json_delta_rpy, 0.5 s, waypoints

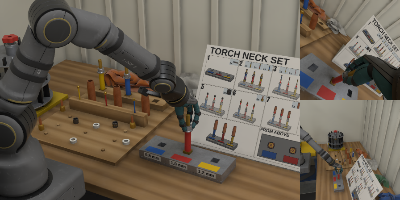R 451 -243 116, 0 0 -100, 98 -19 0, 14, tips 10 27 105, 18 54 106, 3 55 106. Base. Camera -610 -789 792, 76 47 -45, 51 -86 -5

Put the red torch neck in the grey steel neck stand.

{"arm": {"position": {"x": -0.6, "y": 0.6, "z": 1.0}, "rotation": {"roll": 0.1, "pitch": 0.0, "yaw": 0.0}, "grip": 0.15, "thumb": {"thumb_x": 0.0, "thumb_y": -0.1, "thumb_z": 0.0}}, "base": {"forward": 1.1, "left": 1.0, "turn_left": 0.0}}
